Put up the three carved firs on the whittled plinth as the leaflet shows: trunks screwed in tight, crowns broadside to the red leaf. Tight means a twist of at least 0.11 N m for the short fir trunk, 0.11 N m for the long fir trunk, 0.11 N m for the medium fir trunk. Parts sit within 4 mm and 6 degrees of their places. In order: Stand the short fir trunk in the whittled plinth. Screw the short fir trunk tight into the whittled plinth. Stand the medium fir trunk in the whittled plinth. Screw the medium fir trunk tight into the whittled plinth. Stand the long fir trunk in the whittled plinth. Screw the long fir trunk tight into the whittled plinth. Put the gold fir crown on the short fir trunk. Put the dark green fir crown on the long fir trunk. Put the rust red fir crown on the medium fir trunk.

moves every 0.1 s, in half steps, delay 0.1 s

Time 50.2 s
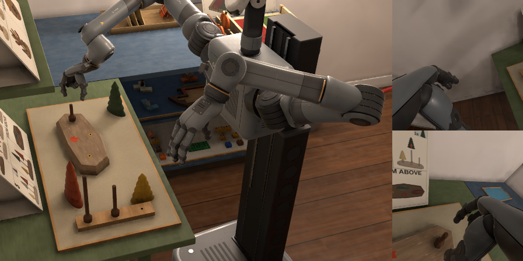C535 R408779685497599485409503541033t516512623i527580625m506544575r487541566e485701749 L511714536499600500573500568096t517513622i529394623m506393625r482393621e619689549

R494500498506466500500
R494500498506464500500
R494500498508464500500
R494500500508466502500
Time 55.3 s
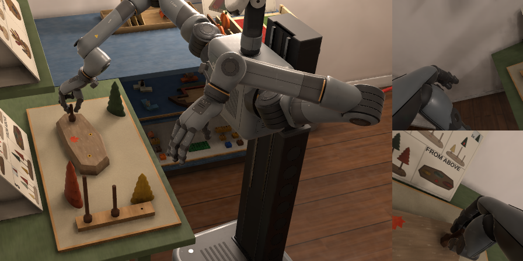C535 R405793683500600500401500510004t517534622i524555625m506553624r487540565e477703743 L511714536499600500573500568096t517513622i529394623m506393625r482393621e619689549

R498500498502600500500t503517494i499487495m500491495r500500497
R496500500500608500500m500492496r500500497
R496500500500610500500i499489496r500500497e441510422
R496500500502610498500r500500497
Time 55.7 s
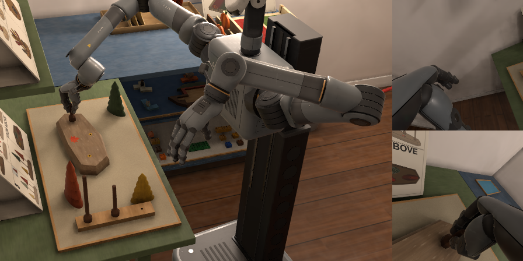C535 R405793683499600500435500576002t516534622i524552625m506552623r487540561e464704728 L511714536499600500573500568096t517513622i529394623m506393625r482393621e619689549

R494502500500608498500
R494502500500610500500r500501497
R492502502500610500500
R492502502500610500500
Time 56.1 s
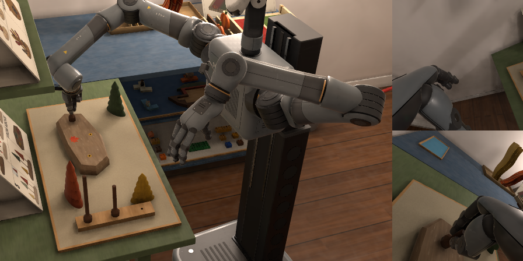C535 R405793683500600501512499599002t515534622i524552625m506553624r487541558e456711715 L512714536499600500573500568096t517513622i529394623m506393625r482393621e619689549

R494502504500610502500
R494502506500610502500t505517494r500502499
R494504506498610502500
R494504506498610502500
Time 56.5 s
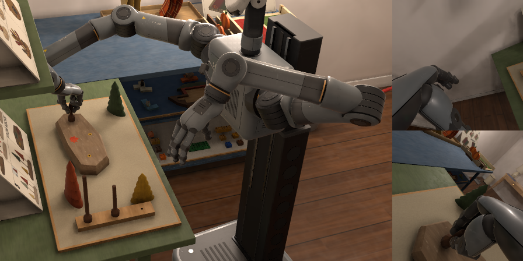C535 R405793683500600501581499559002t515535622i524553625m506553624r487542557e453720710 L512714535499600500573500568096t517513622i529394623m506393625r482393621e619689549

R496504508500610502500
R496504508500612502500e513514540
R496504510500612502500
R498502510498610502500
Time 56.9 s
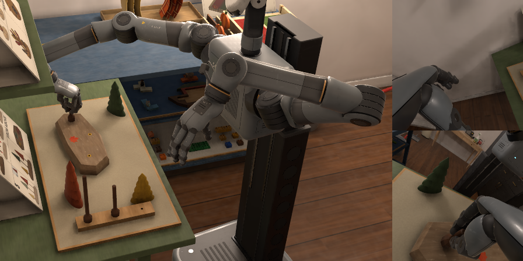C535 R405793683500600501598500480002t516535622i524553625m506554624r486543556e456724718 L512714535499600501573500568096t517513622i529394623m506393625r482393621e619688549

R498502510498610502500
R500502512500610502500 L498498504
R500502510500610502500
R502502510500612502500t506516494i499488495
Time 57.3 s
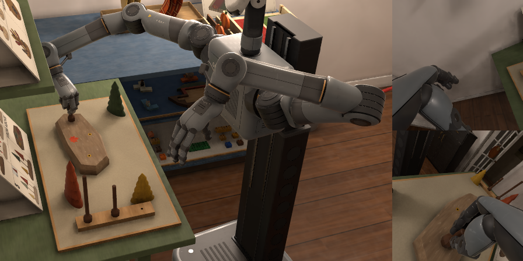C535 R405793683500600501552501414002t516536622i524553625m506554624r486543556e466720736 L511714535499600501573500568096t517513622i529394623m506393625r482393621e619688549

R502502508500612502500
R502502508498612500500
R502502506498602500500t503515495m500489495
R502502506498564502500
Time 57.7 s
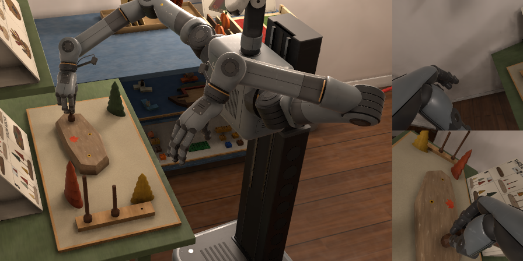C535 R405793683500600500471501404001t519537622i524554625m506555624r486543556e480711748 L511714535499600501573500568096t517513622i529394623m506393625r482393621e619688549

hold
R502502506500504500500
hold
hold
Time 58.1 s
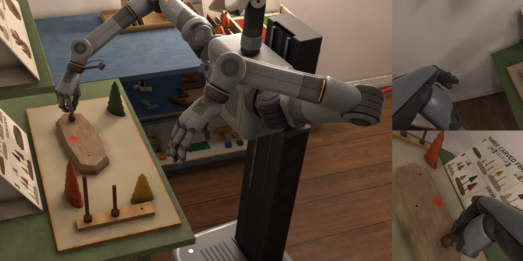C535 R405793683500600499454499411001t519536622i524553625m506554625r486543556e482710749 L511714536500600501573500568096t517513622i529394623m506393625r482393621e619688549

R500502508502486500500t501511496i499491496m500491495
R500504510502468498500t500504499i500497499m500497499
R500504510502438498500t500499500i500501500m500501500
R500504510502410500500t499498500m500502500e451530464
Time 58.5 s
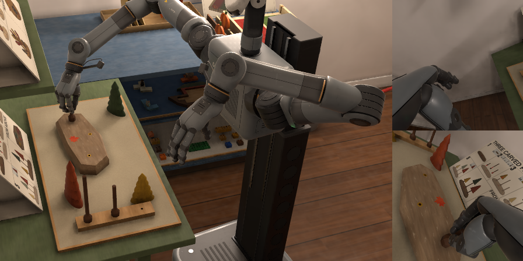C535 R405793684500600500470500405002t519537622i524555625m506555625r486543556e478713747 L511714535499600501573500568096t517513622i529394623m506393625r482393621e619688549

R498506508502398500500t499497500i500500499m500502500 L500500502
R498504506502396500500t500497500i500500499m500502500
R500504506500394500500t500494501i501506500m500507500r500499502
R500502504500394498500t499495501i501509499m500508499r500499505
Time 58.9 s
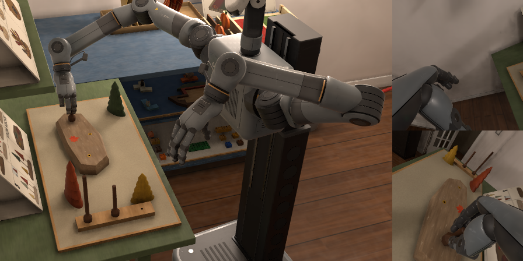C535 R405793684499600500545501411009t519534622i525559625m506559625r486543556e465721734 L511714536499600500573500568096t517513622i529394623m506393625r482393621e619689549

R498500504502396498500t498497501i501507499m500507499r500497507
R498498500502398500500i500502499m500504499r500498507
R498498498502396500500m500499500r500499505
R498498496502396500500i500498500r500500503
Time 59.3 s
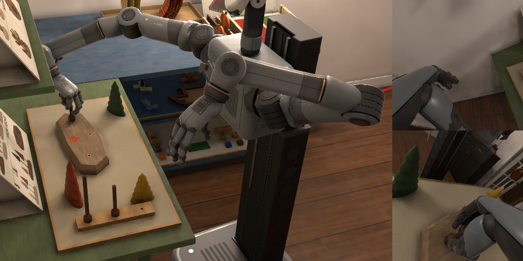C535 R405794685500600500595500470020t517530623i525565624m506567624r487540564e456725718 L511714536499600500573500568096t517513622i529394623m506393625r482393621e619689549

R498500496502396500500r500500502e484476451
R498500498502404500500
R498498500502440498500
R500500500502478500500
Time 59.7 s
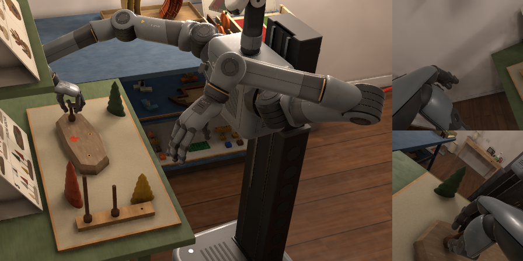C535 R404794685500600500591500540018t517530623i525564624m506564624r487540566e453721711 L511714536499600500573500568096t517513622i529394623m506393625r482393621e619688549

hold
R500500500
R500500500500494500500
R500500498500454500500
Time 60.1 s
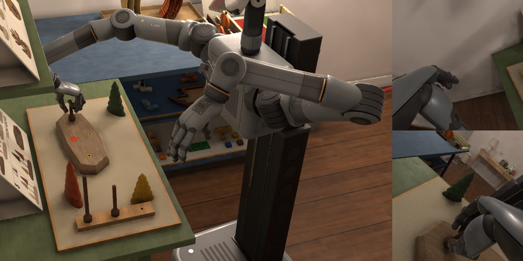C535 R404794685500600501589500545018t517530623i525564624m506564624r487540567e453720711 L511714536499600500573500568096t517513622i529394623m506393625r482393621e619688549

R500500496500414500500
R500498496500402498500
R502498498500404498500
R502498498500406500500
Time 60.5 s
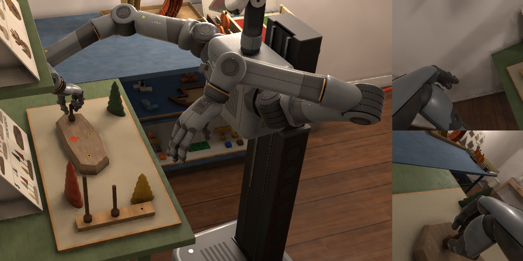C535 R404794684500600501547499588018t517530623i525564624m506564624r487540567e455713714 L511714535499600500573500568096t517513622i529394623m506393625r482393621e619688549

R500498500500408500500
R500498498500406500500
R502500498500406500500
R504500498500408500500e536472553
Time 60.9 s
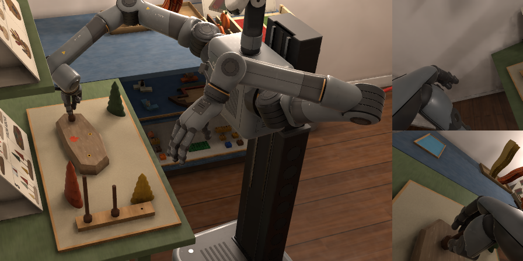C535 R404794684500600501477499597018t517530623i525564624m506564624r487540567e460707723 L511714536499600501573500568096t517513622i529394623m506393625r482393621e619688549

R504498498500408500500
R502498498500410498500
R502500500500410498500
R502500502498408500500
